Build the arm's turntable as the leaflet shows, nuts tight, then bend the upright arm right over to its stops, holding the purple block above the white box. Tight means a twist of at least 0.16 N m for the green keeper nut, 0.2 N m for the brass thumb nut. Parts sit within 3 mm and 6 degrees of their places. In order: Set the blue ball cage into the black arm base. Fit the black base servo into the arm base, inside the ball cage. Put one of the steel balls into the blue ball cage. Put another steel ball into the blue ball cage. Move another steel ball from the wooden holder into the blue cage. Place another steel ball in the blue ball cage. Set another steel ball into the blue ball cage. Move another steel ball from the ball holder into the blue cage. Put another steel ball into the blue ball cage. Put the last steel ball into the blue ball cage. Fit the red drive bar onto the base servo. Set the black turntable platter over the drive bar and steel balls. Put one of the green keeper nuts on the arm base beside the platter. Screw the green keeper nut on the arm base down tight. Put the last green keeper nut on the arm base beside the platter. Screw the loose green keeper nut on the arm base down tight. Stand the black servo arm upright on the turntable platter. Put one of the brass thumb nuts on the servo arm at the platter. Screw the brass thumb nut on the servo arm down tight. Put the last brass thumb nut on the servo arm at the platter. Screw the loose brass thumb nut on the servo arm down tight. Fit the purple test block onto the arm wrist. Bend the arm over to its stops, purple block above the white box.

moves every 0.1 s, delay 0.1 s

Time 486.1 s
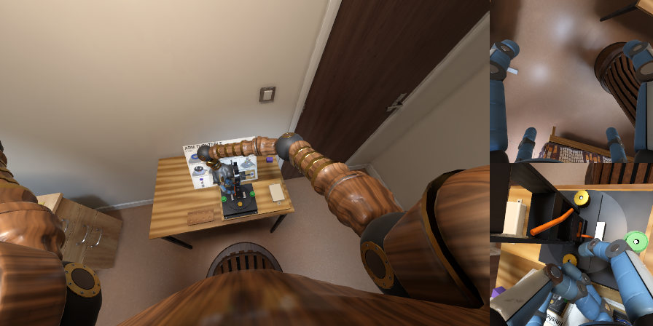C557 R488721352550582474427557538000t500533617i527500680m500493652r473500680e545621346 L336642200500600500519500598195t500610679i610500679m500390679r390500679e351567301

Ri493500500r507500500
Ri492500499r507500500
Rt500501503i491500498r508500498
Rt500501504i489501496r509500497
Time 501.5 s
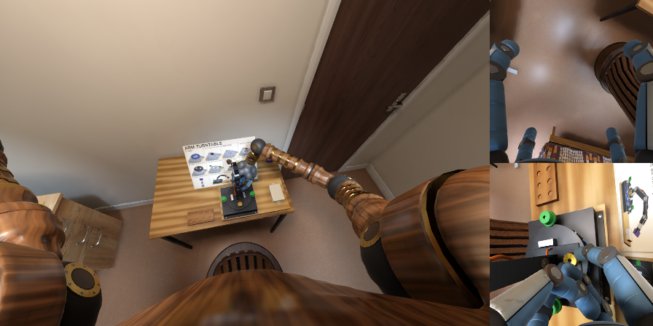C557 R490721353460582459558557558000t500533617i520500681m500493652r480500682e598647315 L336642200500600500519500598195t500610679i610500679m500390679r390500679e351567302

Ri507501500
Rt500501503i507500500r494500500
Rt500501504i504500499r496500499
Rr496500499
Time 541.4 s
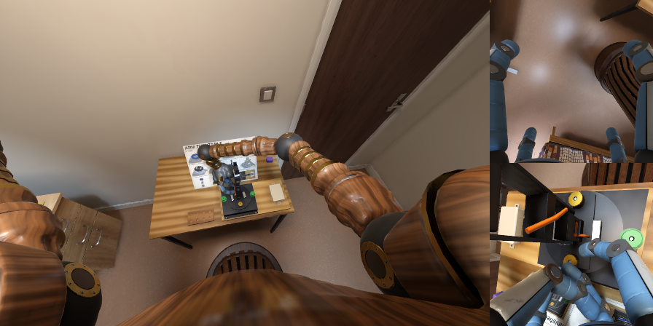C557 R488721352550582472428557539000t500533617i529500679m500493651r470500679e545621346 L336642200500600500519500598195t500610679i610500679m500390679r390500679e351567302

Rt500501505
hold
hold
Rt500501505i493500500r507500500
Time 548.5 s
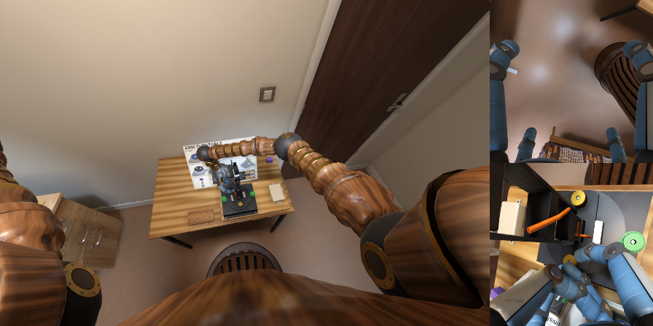C557 R487722351551582473427557537000t500533616i519500675m500493651r480500675e544621346 L336642200500600500519500598195t500610679i610500679m500390679r390500679e351567301

Rt500501504i487499492r513499492
hold
Rt500501505
hold
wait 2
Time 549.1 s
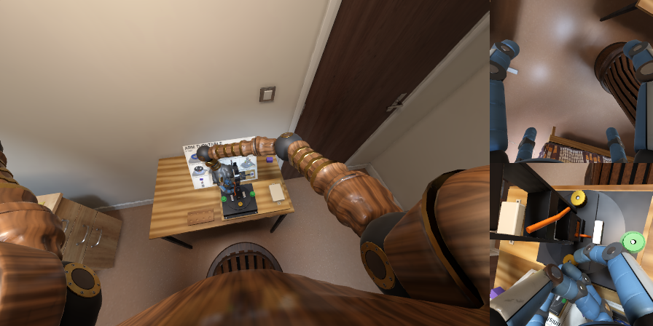C557 R487722351551582473427557537000t500533617i519500674m500493652r480500675e544621346 L336642200500600500519500598195t500610679i610500679m500390679r390500679e351567301

R501498500501508500500
R502498501501518500500
R504499502500528500500
R505499503500535500500e520510497
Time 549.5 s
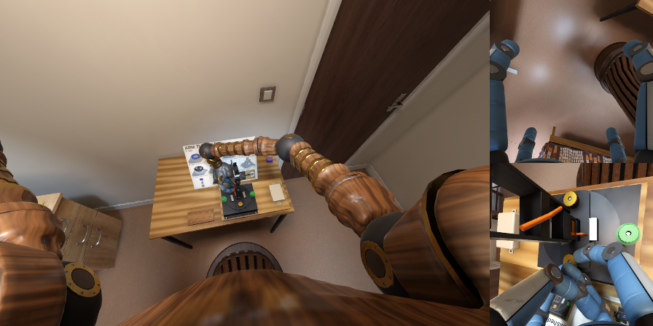C557 R487721352543582462439557555000t500533617i517499674m500493652r481501675e548623345 L336642200500600500519500598195t500610679i610500679m500390679r390500679e351567301

R506499502500539500500e529511496
R507499501500542501500e537515493
R507499500500543501500e544518487
R507499499500543501500e548521482
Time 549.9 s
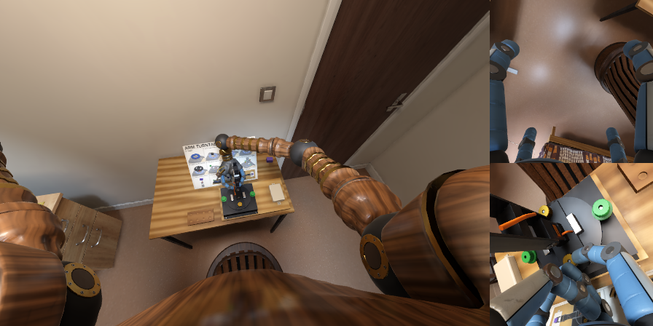C557 R488721352513582445482557580000t500533617i516498673m500493652r481503674e565629341 L336642200500600500519500598195t500610679i610500679m500390679r390500679e351567301

R507500499499543501500e549523476
R507500498499542501500e549525469
R506500496500541500500e547526463
R505500496500538500500e542526460
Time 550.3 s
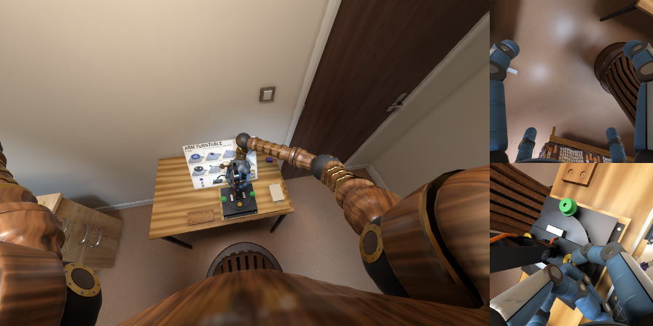C557 R489721353477582448534557575000t500533617i515497672m500493652r482503674e587640328 L336642200500600500519500598195t500610679i610500679m500390679r390500679e350567301

R504500496500531501500e531523463
R503500496500523501500e521517470
R501500497500512500500e509509484
R500500498500504500500
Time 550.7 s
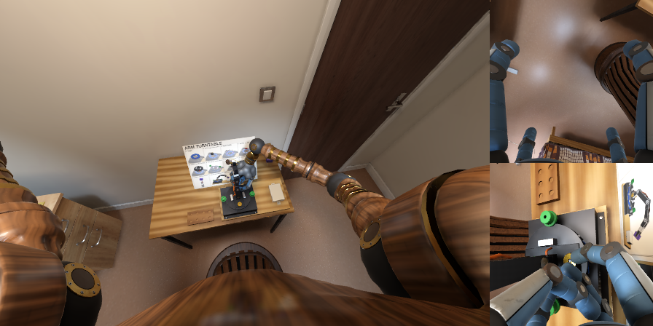C557 R489721353460582459557557559000t500533617i516497672m500493652r483503673e597646317 L336642200500600500519500598195t500610679i610500679m500390679r390500679e350567302

hold
hold
Rt500501502i499501498r502498498
Ri507501500r493499500
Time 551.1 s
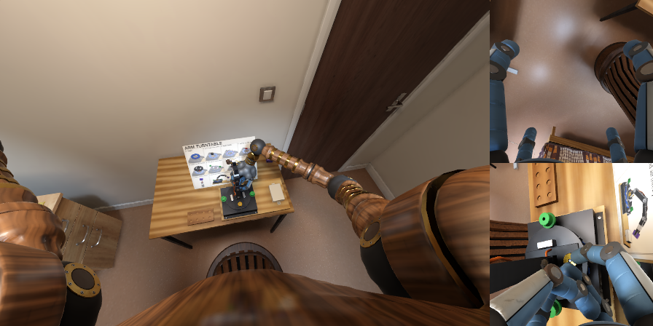C557 R489721352459582460558557558000t500533617i516497672m500493652r483503673e598647315 L336642200500600500519500598195t500610679i610500679m500390679r390500679e351567302

Rt500501503i507502500r493498500
R501500499t500501504i507503500r493497500
Ri508502501r491499501
Rt500501505i510501505r491500504
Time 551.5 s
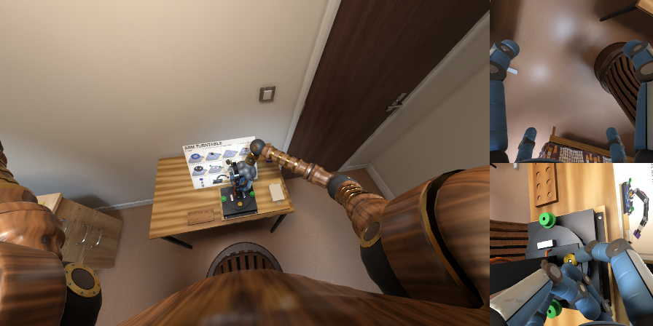C557 R489721352460582460558557558000t500533616i524499672m500493652r475500673e598647315 L336642200500600500519500598195t500610679i610500679m500390679r390500679e351567302

Ri505500504r497500503
Ri500500503
Rt500501502i499501502r501499502
Ri500501502
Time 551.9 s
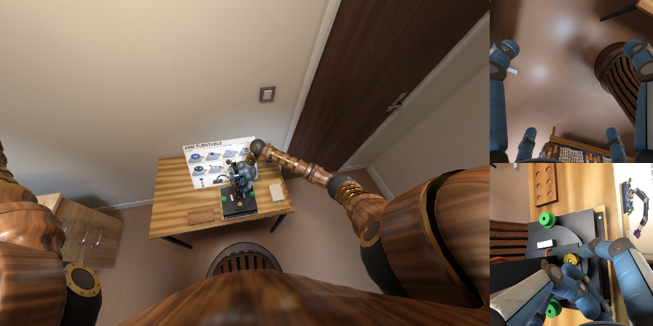C557 R489721352460582460558557558000t500533617i529500677m500493652r471500677e598647315 L336642200500600500519500598195t500610679i610500679m500390679r390500679e350567302

Ri501500502r499500502
Rt500501503
R501499499500498500500t500501504r500500501
R500500500500488500500t500501505
R499501500500477500500
R497500501499469500500
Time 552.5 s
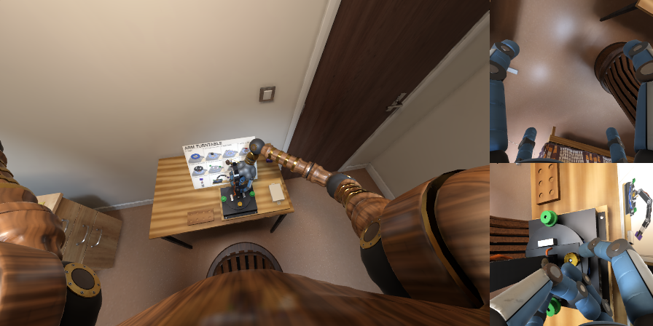C557 R489721353465582455550557565000t500533617i530500679m500493652r470500679e592644322 L336641201500600500519500598195t500610679i610500679m500390679r390500679e350567302

R496499501500464500500t500501505e457473543
R495499500500460500500t500501502e450471541
R495499499500457500500e443473535
R495499498501455500500e440475528
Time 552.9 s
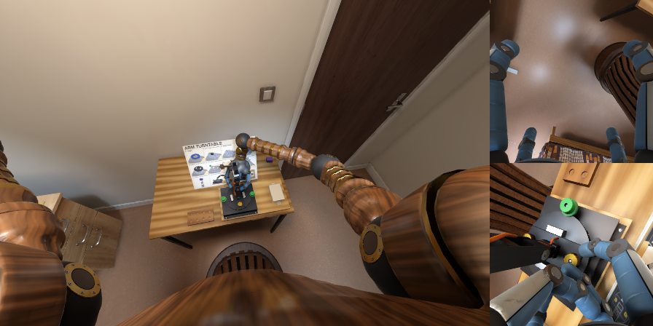C557 R488722352495582443507558581000t500533617i530500679m500493652r470500679e572633338 L336642200500600500519500598195t500610679i610500679m500390679r390500679e351567301

R495498498501453500500t500501503e441476520
R496499497501452499500t500501504e444479514
R496499496501452499500e450482509
R497499495501456500500t500501505e461486506
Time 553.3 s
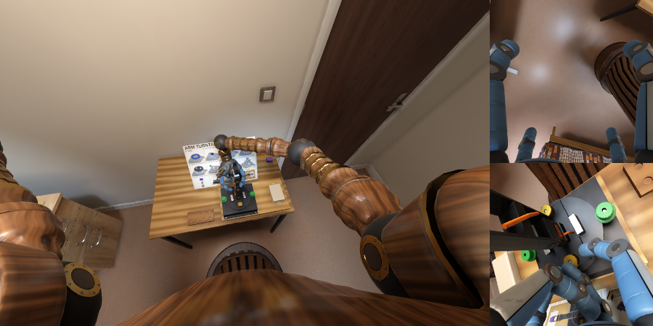C557 R488722352529582450458557570000t500533617i530500679m500493652r470500679e555626344 L336642200500600500519500598195t500610679i610500679m500390679r390500679e351567301

R498499495501465500500e473489503
R500499497500477500500
R501499498500489500500t500501502
R501500499
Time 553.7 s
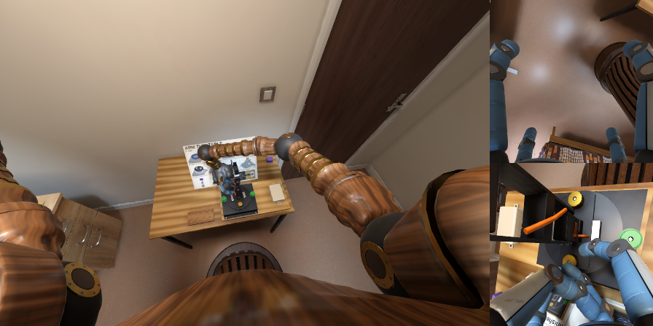C557 R487721352550582473427557538000t500533617i530500679m500493652r470500679e544621346 L336642200500600500519500598195t500610679i610500679m500390679r390500679e351567302

hold
Rt500501503
Rt500501504i493500500r507500500
Ri486500493r514500493
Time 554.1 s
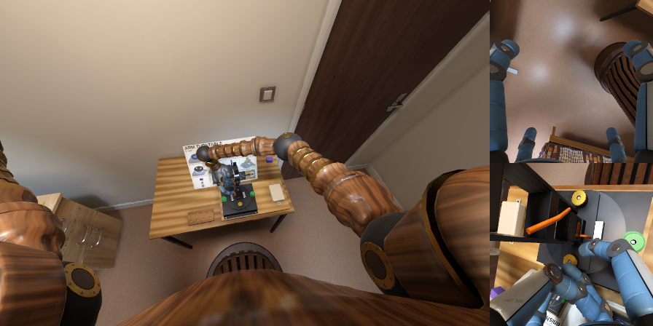C557 R487722351551582473427557537000t500533617i528500679m500493652r471500679e544621346 L336642200500600500519500598195t500610679i610500679m500390679r390500679e351567301

Rt500501505i486500493r514500493
Ri486500492r514500492
Ri487500492r514500492
Rt500501502i487501492
